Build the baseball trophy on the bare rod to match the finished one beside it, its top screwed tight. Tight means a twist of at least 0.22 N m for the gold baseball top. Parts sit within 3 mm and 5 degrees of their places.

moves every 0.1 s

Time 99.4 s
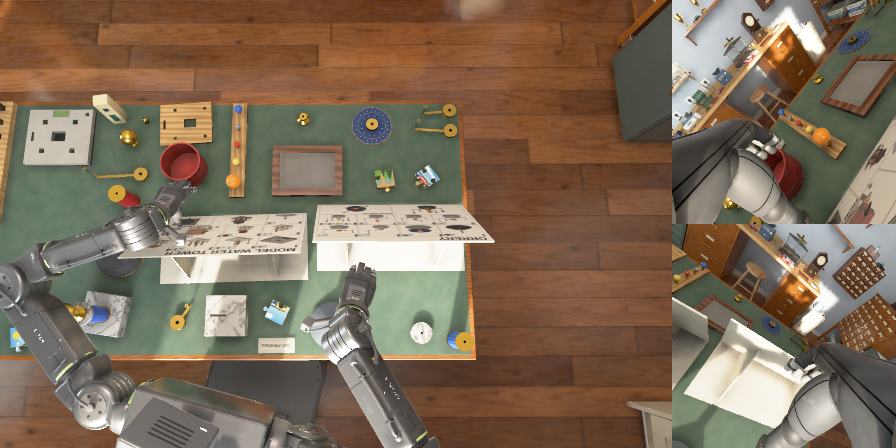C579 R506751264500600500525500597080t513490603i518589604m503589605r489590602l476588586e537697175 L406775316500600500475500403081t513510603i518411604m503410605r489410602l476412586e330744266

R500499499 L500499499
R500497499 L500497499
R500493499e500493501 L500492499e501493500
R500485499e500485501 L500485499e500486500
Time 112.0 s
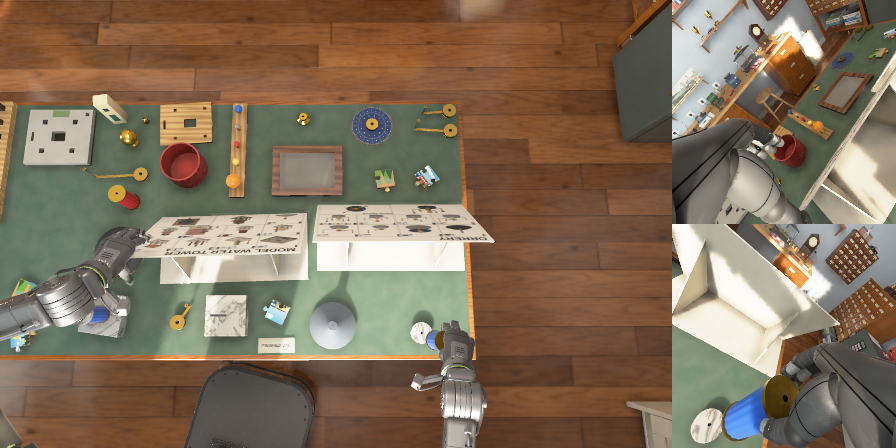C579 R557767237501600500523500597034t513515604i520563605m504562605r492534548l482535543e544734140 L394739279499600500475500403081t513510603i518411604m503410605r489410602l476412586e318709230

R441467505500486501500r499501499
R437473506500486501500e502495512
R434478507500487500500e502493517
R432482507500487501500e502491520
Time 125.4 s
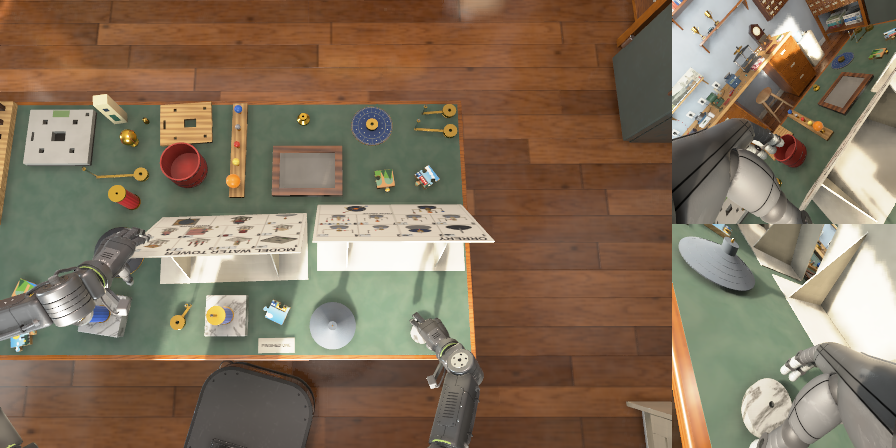C579 R557823239500600500446500584072t513497604i519581605m505582605r492534555l482532550e538741166 L394739279500600500475500403081t513510603i518411604m503410605r489410602l476412586e318709230

R499512499t500503500i500497500m500497500
R499506499t500505500i500495500m500494500
R500502499500499500500t500505500i500495500
Rt500505500i500495500m500495500
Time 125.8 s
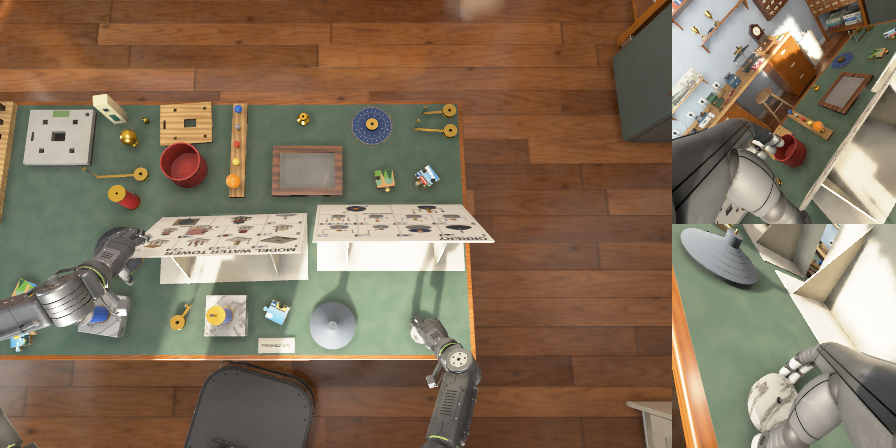C579 R557825239500600500446500584062t513502605i519576605m505576605r492534555l482532550e537743168 L394739279500600500475500403081t513510603i518411604m503410605r489410602l476412586e318709230

R499499499500500500500t499505500i500495500m500495500
Rt499505500i501495500m500495500
R499498499t500505500i501495500m500495500
Rt500499500i500499500m500498500
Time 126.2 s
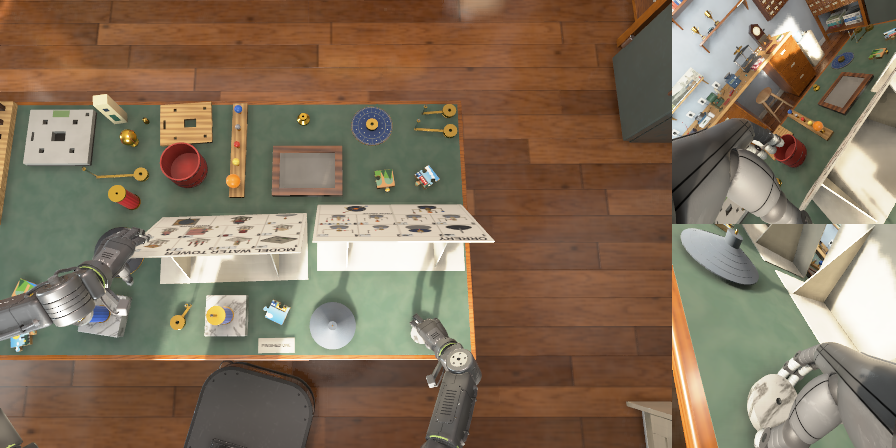C579 R557825239500600500446500584054t512505605i520572605m505572605r492534555l482532550e537743168 L394739280500600500475500403081t513510603i518411604m503410605r489410602l476412586e318709230

R499498500t501508500i499496500m500497500r500500499
Rt501518499i499492500m500493499r500500497l501501498
Rt502525497i499489500m500490499
Rt501523497i499489499m500490498
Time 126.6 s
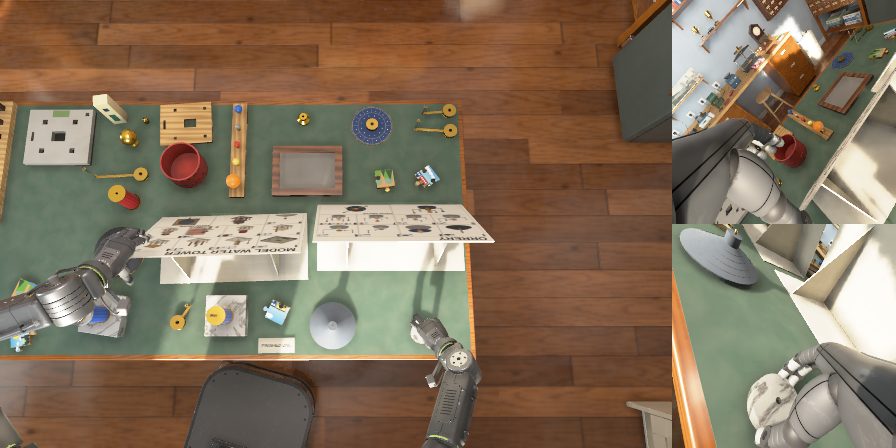C579 R557825239500600500446500584051t513508605i520572606m505571605r492534553l482533548e537743168 L394739280500600500475500403081t513510603i518411604m503410605r489410602l476412586e318709230

Rt501523497i499487499m500488498r500500498l500500498
Rr500500498
Rt501523496r500500498l500500498
R499497499r500500498l500501498
R500494499
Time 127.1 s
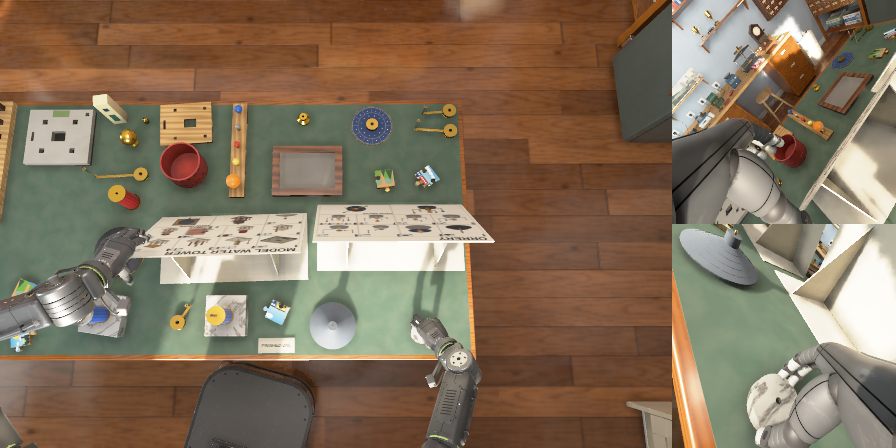C579 R557825239500600500446500584051t513507605i520571605m506571605r492534551l482534545e537743168 L394739279500600500475500403081t513510603i518411604m503410605r489410602l476412586e318709230

R500486499r500500498l500501498
R498475499
R491463501500498500500
R479451503500495500500r500501499l500501499e515468485
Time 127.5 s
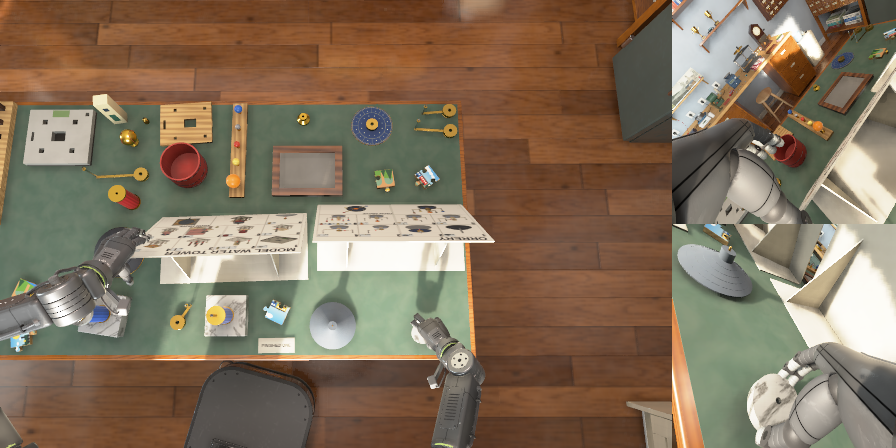C579 R556818239501600500445501584051t513507604i520571605m506571605r492534549l482535544e540739165 L394739280500600500475500403081t513510603i518411604m503410605r489410602l476412586e318709230

R468445505500492500500
R458444505500491501500
R451448505500490501500
R446453506500490501500r500501499
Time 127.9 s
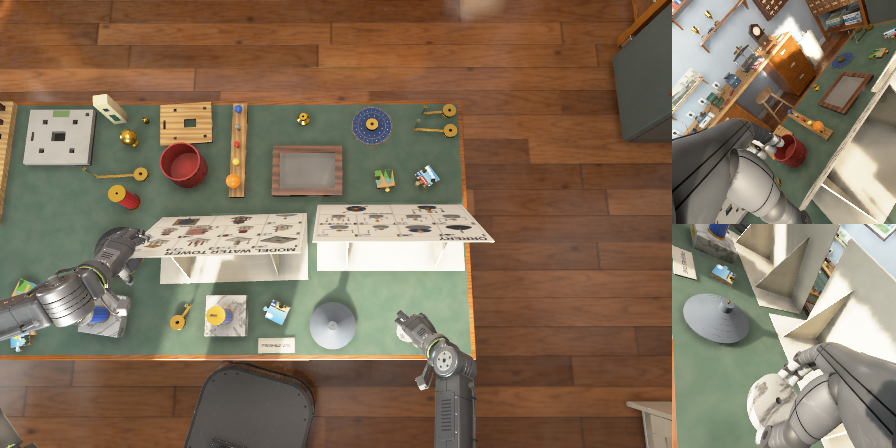C579 R542798242501600500436501577051t513508604i520571605m506571605r492535548l482535543e544728159 L394739279500600500475500403081t513510603i518411604m503410605r489410602l476412586e318709230

R442459506500489501500
R438465506500490501500
R435470505500490501500e500490508
R433475504500490501500
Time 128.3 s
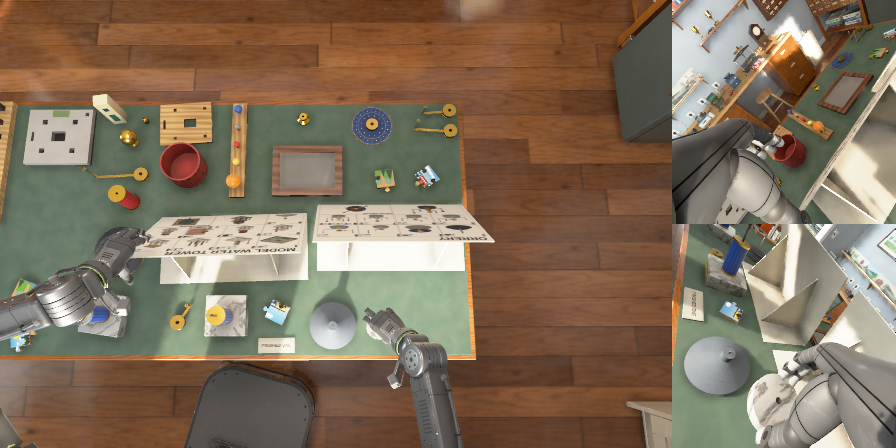C579 R521787244501600500428500569051t513508604i520571605m506571605r492536547l482535543e545723158 L394739279500600500475500403081t513510603i518411604m503410605r489410602l476412586e318709230

R432479504500489500500
R431483504500489500500
R430484504500490501500
R431483503500490501500e492495530
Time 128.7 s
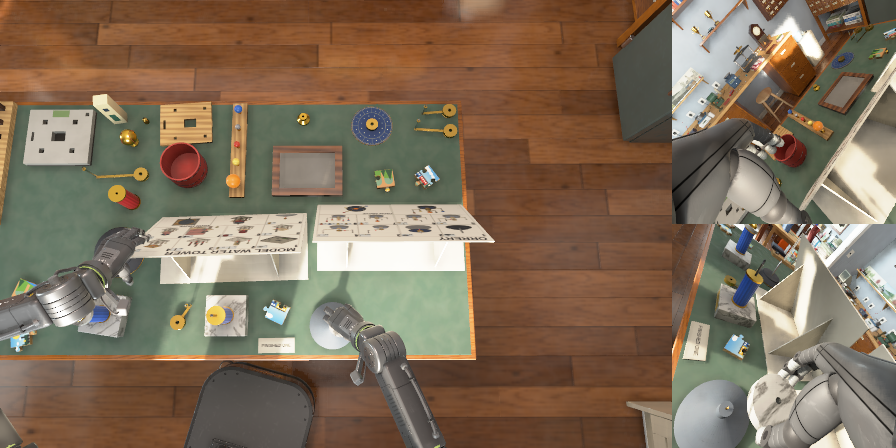C579 R501782245501600500421501561051t513508604i520571605m506571605r492536547l482535543e543722164 L394739279500600500475500403081t513510603i518411604m503410605r489410602l476412586e318709230

R431482503500490501500
R432480504500490500500
R431480505500490501500
R431480505500490501500
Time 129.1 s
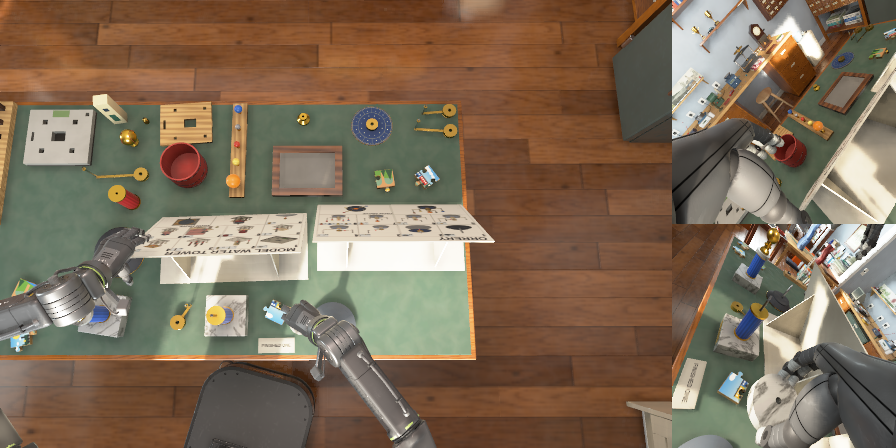C579 R475775247501600500414501550051t513508604i520571605m506571605r492536547l482535543e539720176 L394739280500600500475500403081t513510603i518411604m503410605r489410602l476412586e318709230

R431482504500490501500e476496544
R430486503500490500500e472493546
R429490503501490500500
R429494503501490500500
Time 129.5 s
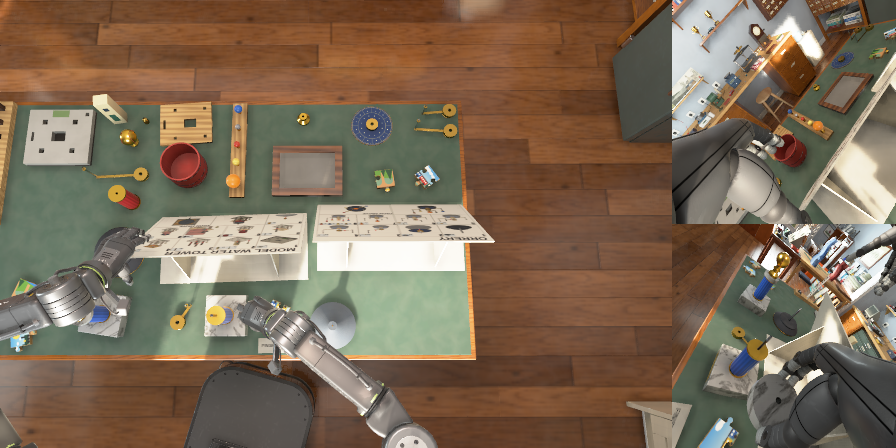C579 R451771249501600500408501540051t513508604i520571605m506571605r492536547l482535543e530718191 L394739280500600500475500403081t513510603i518411604m503410605r489410602l476412586e318709230

R430498503501490501500
R430503503500490501500e455504542
R438507503500491501500e456506536
R451508502500493501500e463507527
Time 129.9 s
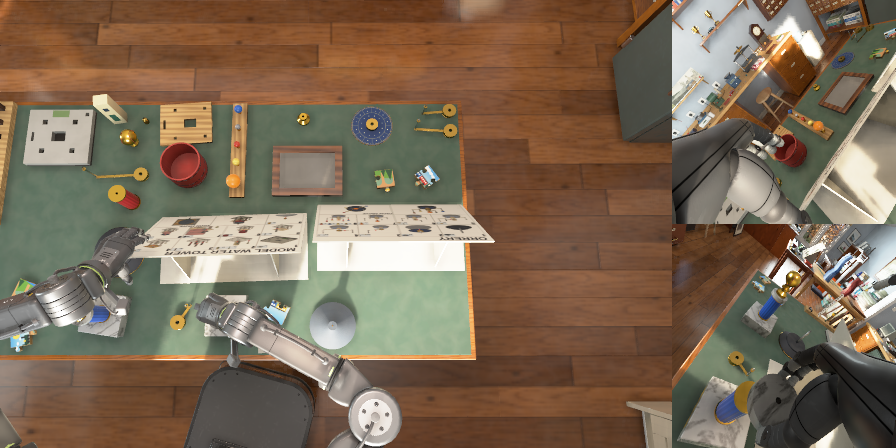C579 R428772250501600499404501529051t513508604i520571605m506571605r492536547l482535543e516719206 L394739280500600500475500403081t513510603i518411604m503410605r489410602l476412586e318709230

R468509501501495501500e476507516
R485509500
R495507499
hold
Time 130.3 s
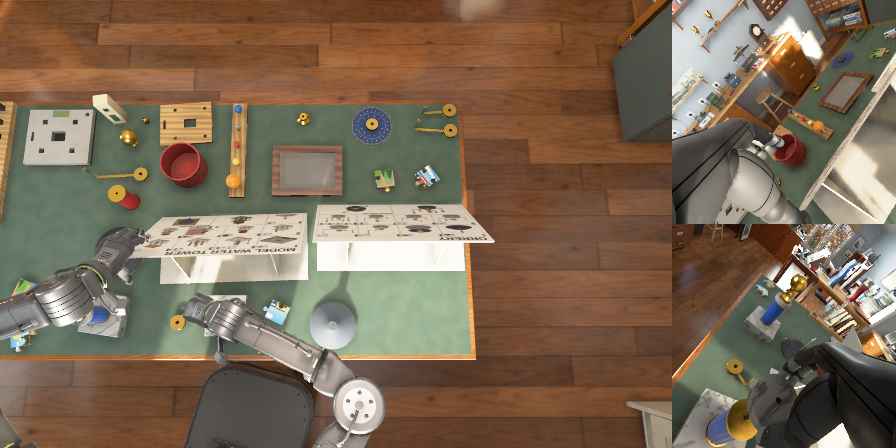C579 R422775251500600500403500526051t513508604i520571605m506571605r492536547l482535543e509721210 L394739280500600500475500403081t513510603i518411604m503410605r489410602l476412586e318709230

hold
hold
Rt502523497
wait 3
R502499498
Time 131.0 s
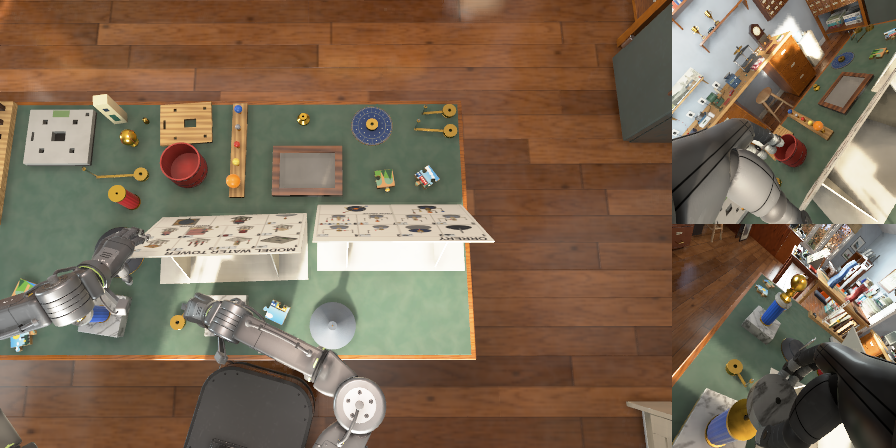C579 R422775251500600500403500526051t513507604i520571605m506571605r492536547l482535543e509721210 L394739280500600500475500403081t513510603i518411604m503410605r489410602l476412586e318709230

R503499498
hold
hold
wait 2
R501501498
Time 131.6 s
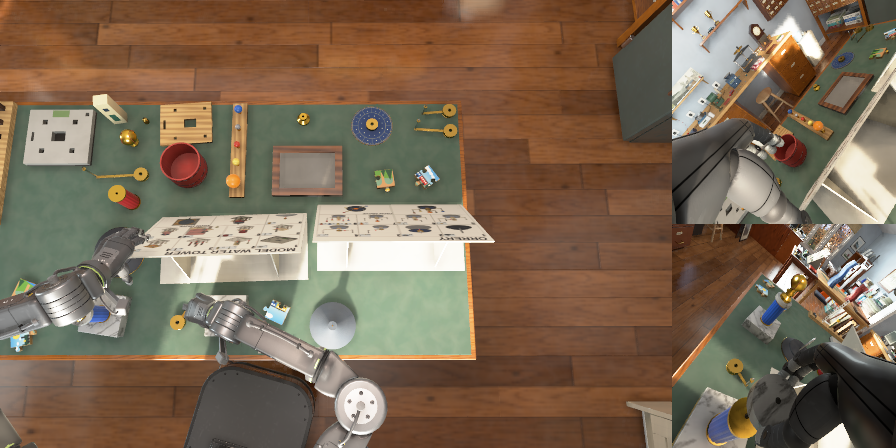C579 R423775250500600500403500526051t513507605i520571605m506571605r492536547l482535543e510721210 L394739280500600500475500403081t513510603i518411604m503410605r489410602l476412586e318709230

R501503499
R501505499
R501505500
R501505500500500499500
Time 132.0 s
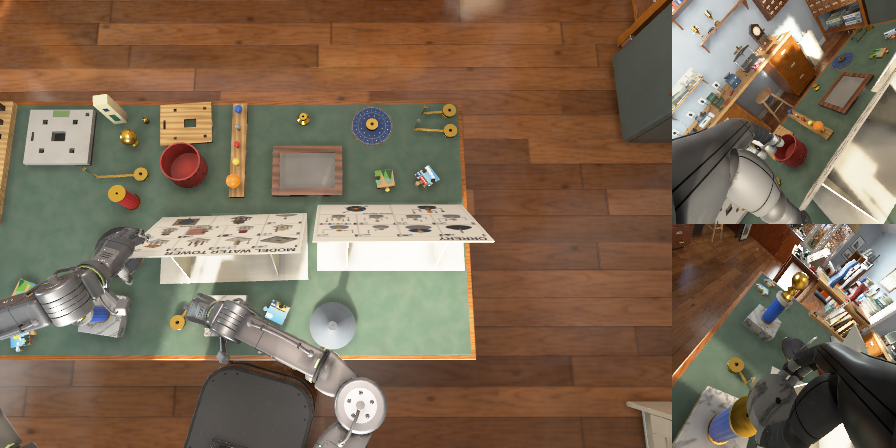C579 R423776251500600500403500526051t513507605i520571605m506571605r492536547l482535543e510722210 L394739280500600500475500403081t513510603i518411604m503410605r489410602l476412586e318709230

R501504499
R501503499
R500503499
R500504499
